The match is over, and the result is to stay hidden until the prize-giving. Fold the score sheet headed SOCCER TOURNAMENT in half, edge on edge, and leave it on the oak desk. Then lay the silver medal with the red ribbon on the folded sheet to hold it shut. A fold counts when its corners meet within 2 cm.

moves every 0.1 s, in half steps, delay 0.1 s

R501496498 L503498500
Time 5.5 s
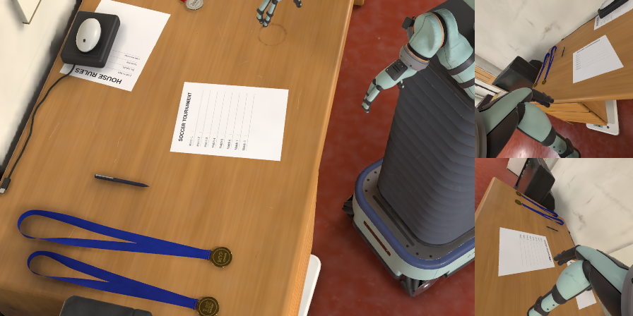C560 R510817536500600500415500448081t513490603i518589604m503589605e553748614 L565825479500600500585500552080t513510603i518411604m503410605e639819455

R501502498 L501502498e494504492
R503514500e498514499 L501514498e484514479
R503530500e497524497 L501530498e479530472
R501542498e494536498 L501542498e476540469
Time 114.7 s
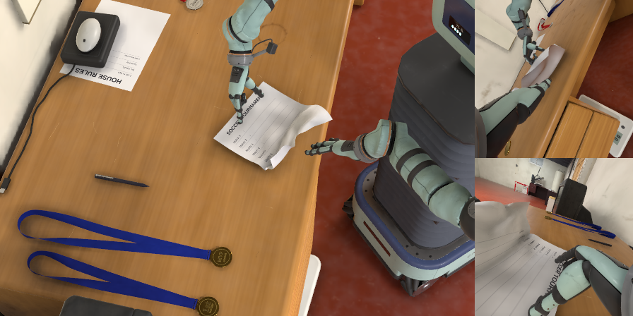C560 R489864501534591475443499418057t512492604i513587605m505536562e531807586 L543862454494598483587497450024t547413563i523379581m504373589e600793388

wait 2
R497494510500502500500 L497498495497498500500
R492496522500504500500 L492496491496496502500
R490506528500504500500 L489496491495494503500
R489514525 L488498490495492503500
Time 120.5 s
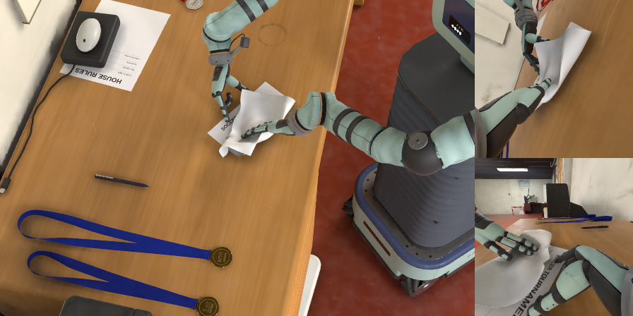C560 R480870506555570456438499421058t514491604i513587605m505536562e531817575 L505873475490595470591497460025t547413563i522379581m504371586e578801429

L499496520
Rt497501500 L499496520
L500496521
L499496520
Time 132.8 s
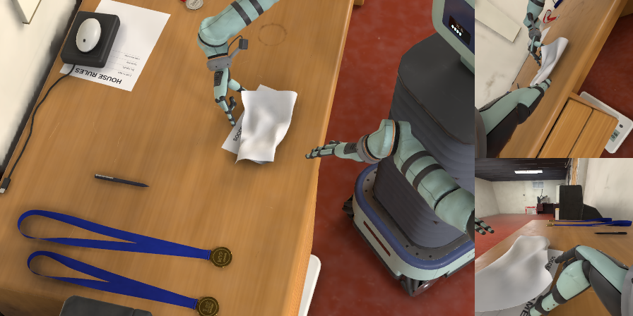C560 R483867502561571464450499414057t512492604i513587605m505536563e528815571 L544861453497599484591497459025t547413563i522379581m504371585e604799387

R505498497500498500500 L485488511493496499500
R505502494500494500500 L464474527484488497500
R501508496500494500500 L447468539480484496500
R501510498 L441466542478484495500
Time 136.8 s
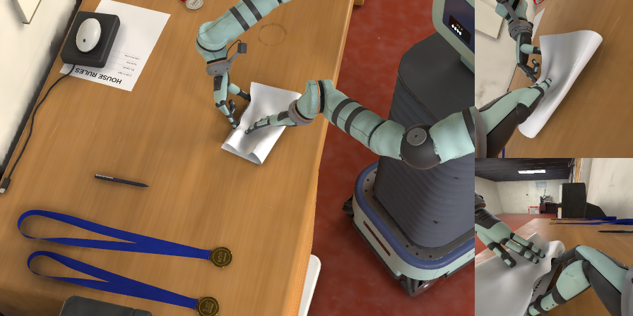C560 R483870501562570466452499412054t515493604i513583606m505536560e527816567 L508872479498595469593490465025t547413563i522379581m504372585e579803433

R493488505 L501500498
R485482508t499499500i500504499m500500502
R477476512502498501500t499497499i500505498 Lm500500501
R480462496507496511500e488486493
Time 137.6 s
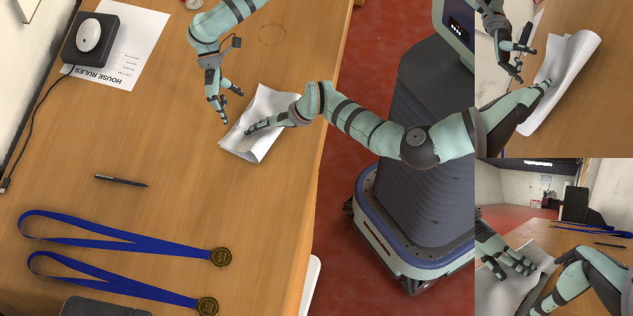C560 R478859497551583476458500409056t512492604i513584605m505536562e523809570 L508872479498595469593490465025t547413563i522379581m503371586e579803433

R552492460509486526500
R549514470506490521500
R536532478505494512500
R522540487503496505500
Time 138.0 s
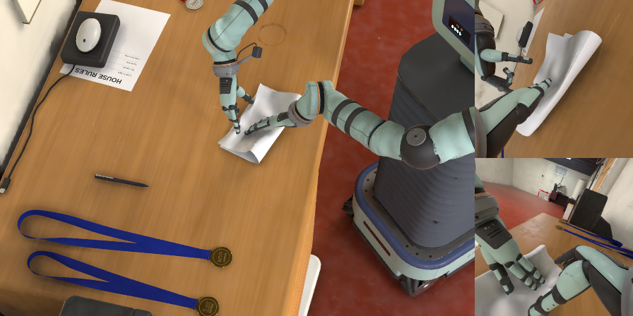C560 R486859490537592485465499406056t513492604i513585605m505536562e525809572 L508872479498595469593490465025t547413563i522379581m503371586e579803433

R509536495
R506530500
R503524500
R503512500
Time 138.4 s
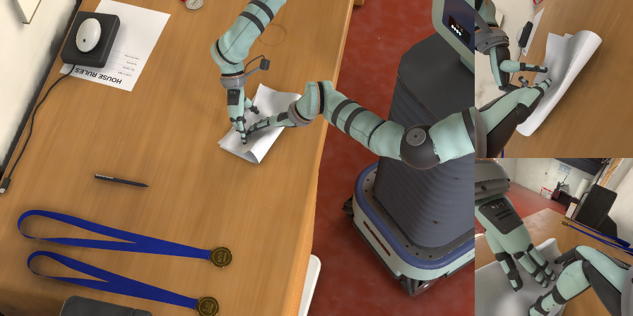C560 R488868489535593487466500406056t513492604i513585605m505536562e527814570 L508872479498595469593490465025t547413563i522379581m503371586e579803433

hold
R502498501
Ri500503499
hold
Ri500503499
Ri500503499 L506486500
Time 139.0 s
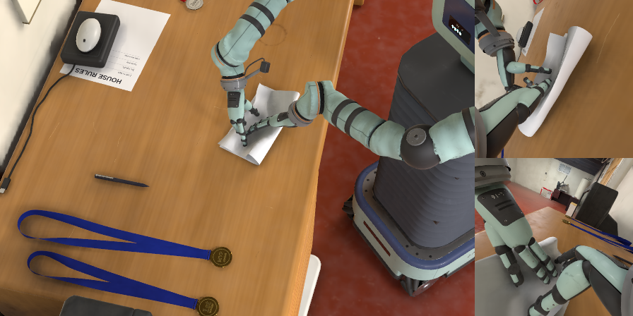C560 R488869489535593487466500406056t513492604i513586605m505536562e527814569 L508872479498595469593490465025t547413563i522379581m503371586e579803433

Ri500503499 L508474496i501501501e495484488
R503498500 L509464495500498497500
Rt499499500 L512456495497496495500
R503498500 L515450492494494492500
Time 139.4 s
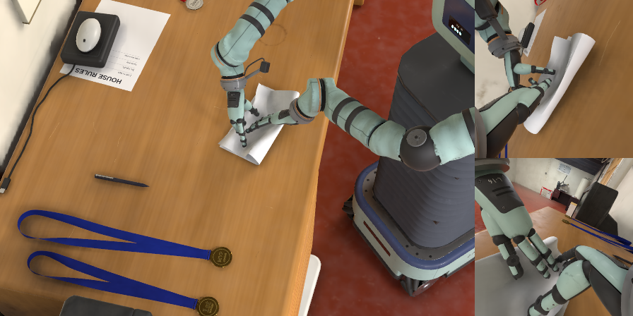C560 R488870489535593487466500406058t513492604i513588604m505536562e527814569 L509867478500595468593489466025t547413563i523380582m503371586e577799430

L517444489492492488500i499499499
Ri500499500 L515446482489492485500
L513452472487492484500
L508464460487490484500
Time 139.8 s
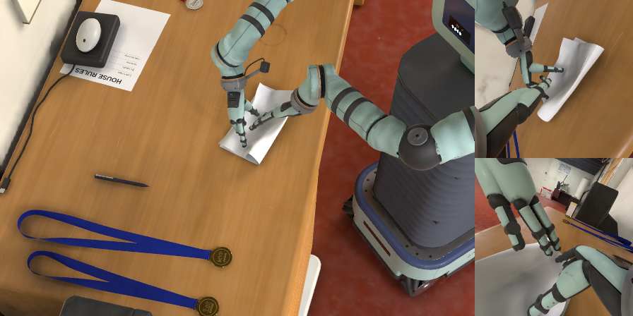C560 R488870489535593487466500406058t513491604i513588604m505536562e527814569 L512856474510592462594478472025t547413563i522379581m503371586e575792428

Rt498500500 L503480450486490483500
Ri499499501 L502504460489492485500
L503526474492496491500
L509530486495498493500
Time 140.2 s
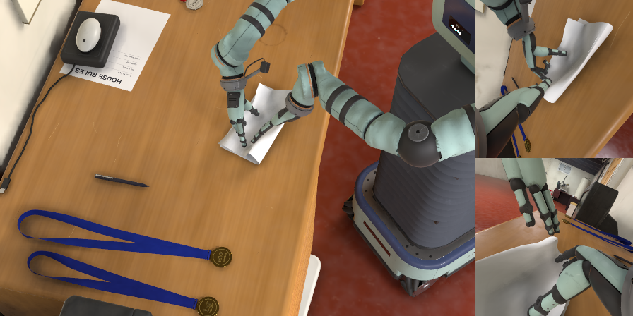C560 R488870489535593487466500406059t513491604i513588604m505536562e527814569 L513854466522587456592467480025t547413563i522379581m503371586e575791428

Ri500498501 L512526495497498495500
L512524495
L512524495
Rt498501500 L512522495
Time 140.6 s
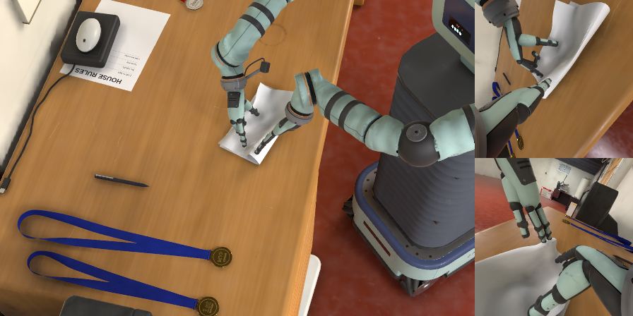C560 R488870489535593487466500406058t513491604i513587604m505536562e527814569 L515860464526585454591462482025t547413563i522379581m503371586e576794429

L509522495i501502503
L507522495i501503503e500506506
Rt499500500 L507516495i501503504
L504506498
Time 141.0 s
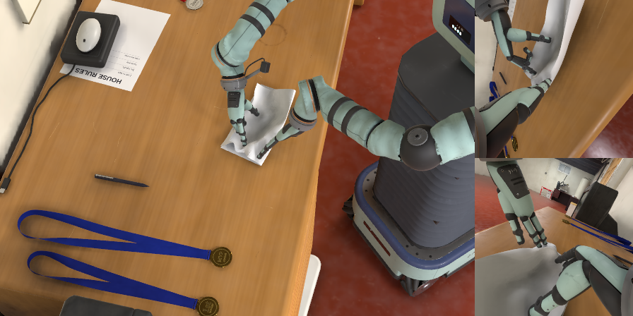C560 R488869489535593487466500406057t512492604i513586605m505536562e527814569 L516866463525585454591463482025t547413563i522379581m503371585e576796429

Li501502502
hold
hold
hold
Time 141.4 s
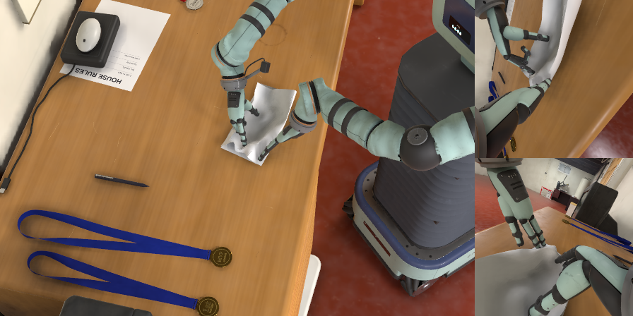C560 R488869489535593487466500406057t513492604i513586605m505536562e527814569 L516866463525585454591463482025t547413563i522379580m503371586e577797429

Li502503502m501500499
Ri501500500 L504496498i502503503
Rt499500499 L504492498
L504484498
L508474496
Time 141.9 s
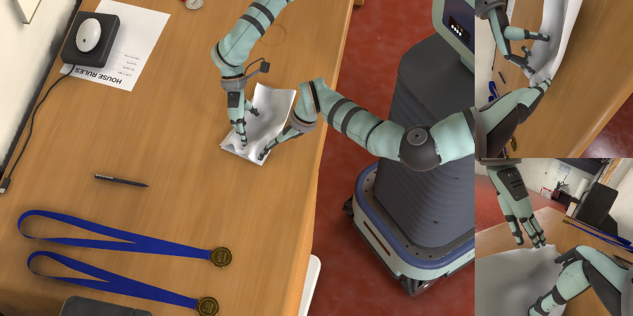C560 R488870489535593487466500406057t513491604i513586605m505536562e527814569 L516866463525585454591463482024t547413563i523381582m504372585e576796429

R503494500t499501500i499501500 L512464495i499499500m500500501
R503488500t499502501 L518456491i499498499
R501478498t500501501 L532456490500502503500i499499499
R499466502t501500501 L556464492498506514500i500499499
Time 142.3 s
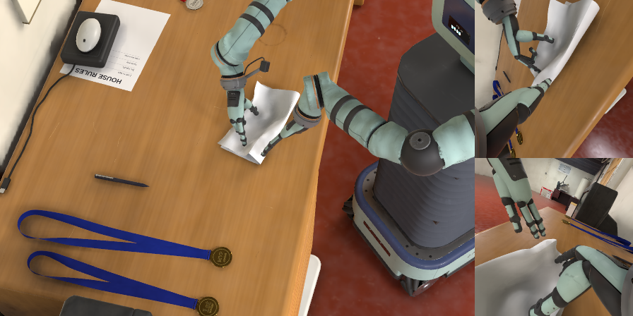C560 R488868489535593487466500406057t512492604i513586605m505536562e526813570 L520857461524585454591464481025t547413563i523380582m504371586e577791421

R495456506498502499500 L572474495500508521500
R486448517496506492500 L571488500506508518500
R478446529493508484500 L560498500508506512500i500501500
R470454545491510477500 L543504499509504508500
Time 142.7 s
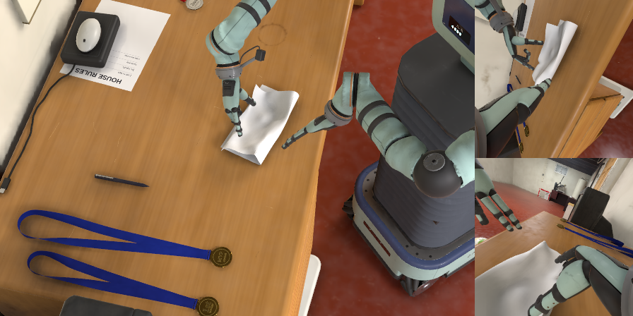C560 R485859492539591484463499407057t513492604i513587605m505536562e525810573 L533854461510589455594477475025t547413563i523379581m504371586e581790411

R470468545491510479500 L525504498506502505500
R485484524495506491500 L514502499
hold
R504496501
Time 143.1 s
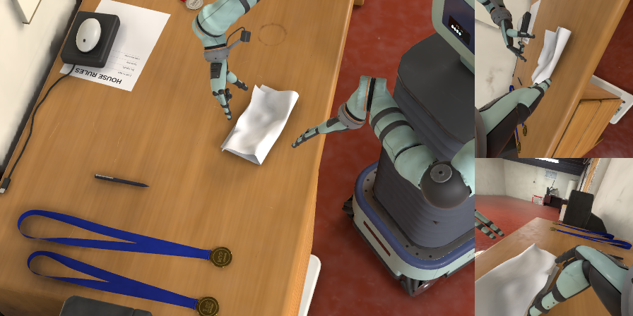C560 R481853498548585477458499409057t513492604i513587605m505536562e525807575 L537855461506591458594481473025t547413563i523380581m504371586e584792406

hold
R503504505498502496500 L493496502
R501520517493508486500 L467492509504502501500
R504534527490510478500 L446492515506502502500
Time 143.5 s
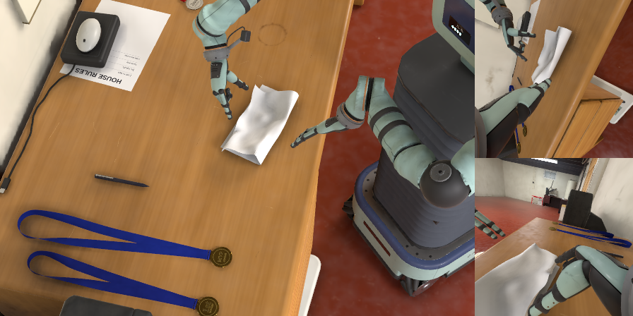C560 R481855499549583475457499410057t513492604i513587605m505536562e525807575 L535855461506591458594481473025t547413563i523380581m504371586e584792406

R504540529487512476500 L436492517
R506540524488510480500 L435492521505502504500
R514534509493506489500 L437498525506502505500
R518528497498502496500 L438506527503502505500
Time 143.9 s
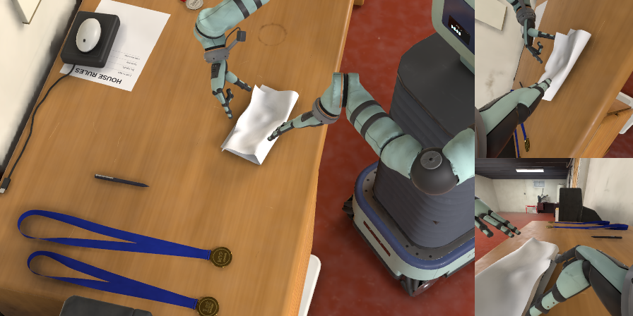C560 R482863505560572464450499413057t513492604i513587605m505536562e528813574 L521854466505592462594483471025t547413563i523380581m504371586e580792413

R515522494 L440512528503502505500
R512518495500500500500 L447520529503502505500
R509514495 L462534523
R507510498 L477544515500502506500
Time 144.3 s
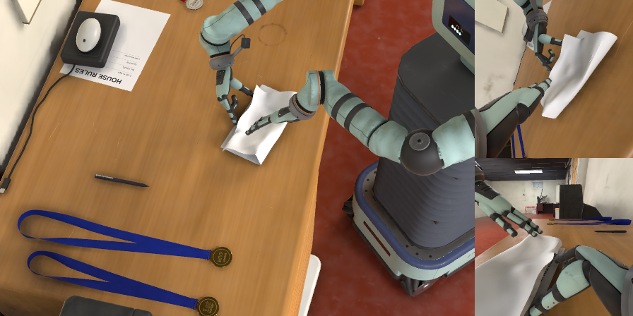C560 R484869503560571463449499414057t513492604i513587605m505536562e530817572 L507860473503593463594485470025t547413563i523380581m504371586e576796428

L491544505
L500538500e503516518
R504498498t498500500 L504530498
L504520501
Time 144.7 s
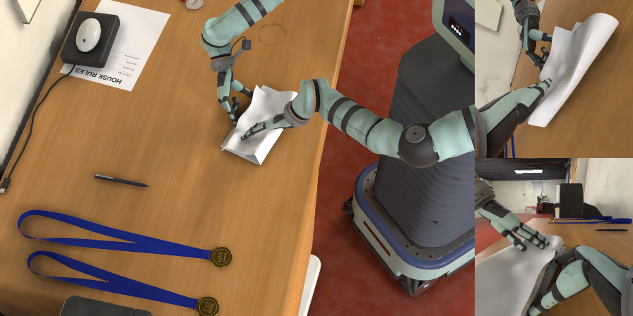C560 R485870503561571464449499414057t514492604i513587605m505536562e530817572 L506868473501593463594487470025t547413563i523380581m504371586e577799432

L505510504502504501500
Rt497501500 L504502508503508503500
L504498508503510503500
L504498508503510503500
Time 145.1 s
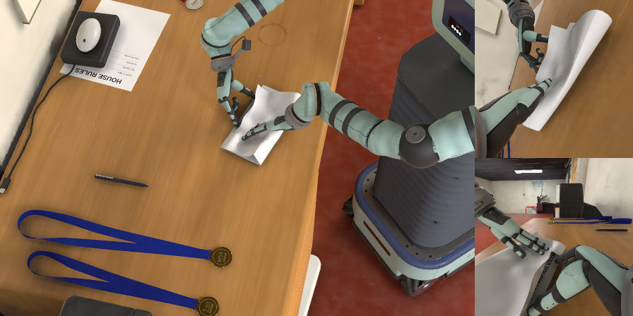C560 R485870503561571464449499414058t514491604i513587605m505536562e530817572 L506871475499593464593488466025t547413563i523380581m504371586e578801433

Rt497501500 L505500507503508503500
L503500505502506501500
Ri500501500
Rt496502500
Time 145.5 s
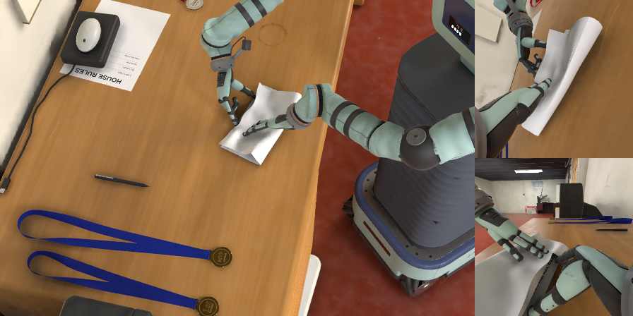C560 R485870503561571464449499414058t514491604i513587605m505536562e530817572 L506871476496594466591490460025t547413563i523380581m504371586e578802432

hold
hold
Rt498508501i500496501 L503500500
R502496501t499508501i500495501 L503504500
R497492503i500495500
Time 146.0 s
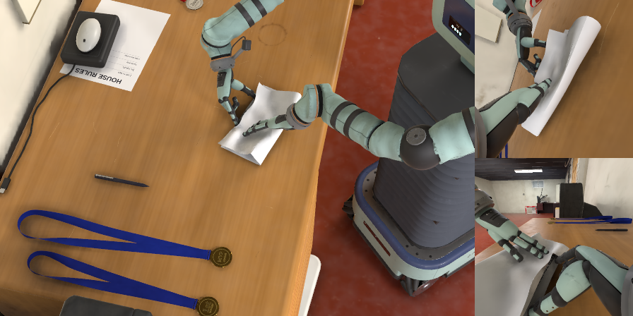C560 R485870503561571464449499414055t514493604i513584605m505536562e530817572 L506872476496594466591490460025t547413563i523380581m504371586e578802432

R493488505
R484480510i500501499
R477472515502500501500i500502498
R491468514507498511500 Li499500501
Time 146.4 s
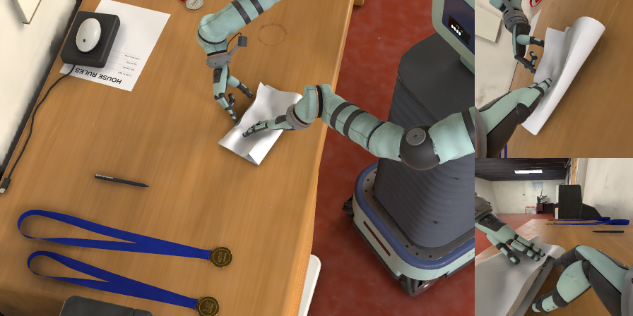C560 R481867506560571464449499414046t513499604i513578607m505536562e528815571 L506872476496594466591490460025t547413563i523380581m504371586e578802432

R511462509512496523500e501468545
R520460507514494527500t500504500i500501500
R520462507515494526500t500501500
R524470502515496526500
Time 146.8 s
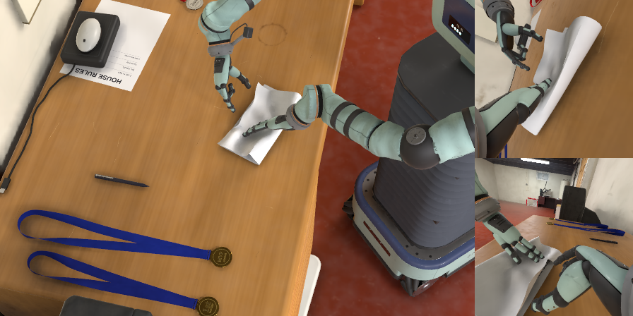C560 R483860508549583473452499412045t513500604i513580605m505536562e529809580 L506872476496594466591490460025t547413563i522379581m504371586e578802432

R528476498515496526500t500498500 Li501500500
R533484491514498527500t500499500
R537492490514500527500 Li501501501
R539498488514500527500
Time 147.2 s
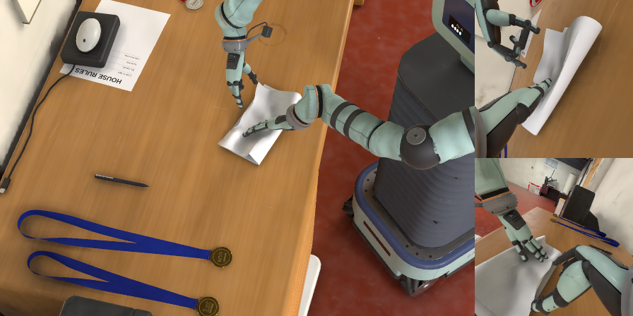C560 R489857507528595485454500411047t512499604i513580606m505536562e531801590 L506872476496594466591490460025t547413563i522379581m504371586e578802432

R536504488512498526500
R522516495507498516500 L503498500
R507528504504500508500
R497530510
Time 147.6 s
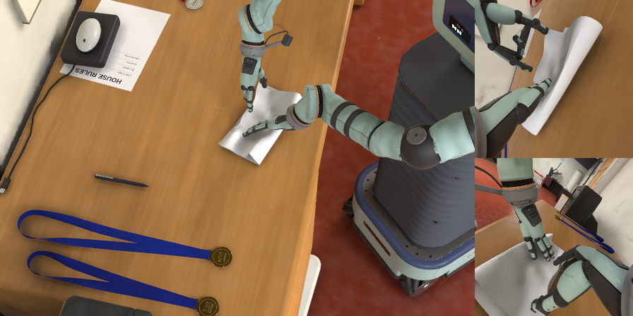C560 R493860506516598491455499411047t512499604i513580606m505536562e532800592 L506872476495594466591490460025t547413563i522379581m504371586e578802433

R494526513
R494520513
R497518510
R499516507
